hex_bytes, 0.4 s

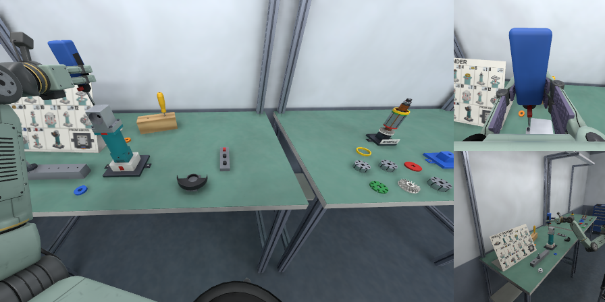R -437 130 520, -12 18 98, 99 -1 12, 41. Base. Head 9 39. Camera 481, 0 63 78, 100 0 0

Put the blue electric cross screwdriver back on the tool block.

81A7E082880E7FF7FDBBC800800800800800
